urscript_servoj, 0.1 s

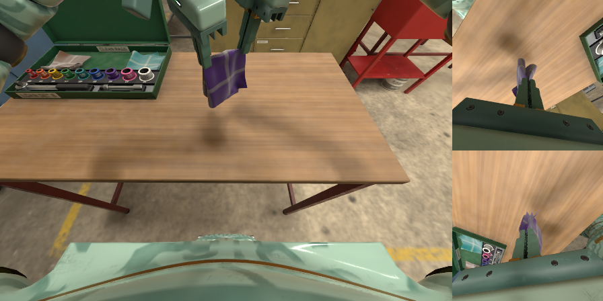R joints 119 18 -84 74 142 -113 -29, 578 -43 196, 4 20 -98, -81 -57 -15, 3. L joints 113 19 -72 96 140 -134 72, 516 46 199, 20 -3 -98, 81 57 14, 4. Torso joints 217. Base. Head 0 60. Camera 187 0 383, 50 0 -87, 0 -100 0
servoj([2.0741, 0.3067, -1.4716, 1.2958, 2.4857, -1.9698, -0.5132]) # right
rq_move(247) # right
servoj([1.9712, 0.3234, -1.2594, 1.6800, 2.4376, -2.3321, 1.2508]) # left
rq_move(247) # left
set_torso([0.217])
set_base([0.000, 0.000, 0.0000])
set_head([-0.0011, 1.0514])

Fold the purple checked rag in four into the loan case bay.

servoj([2.1040, 0.3418, -1.5145, 1.3515, 2.4255, -1.8737, -0.4160]) # right
rq_move(241) # right
servoj([1.9260, 0.3113, -1.2069, 1.6483, 2.3836, -2.3816, 1.0940]) # left
rq_move(255) # left
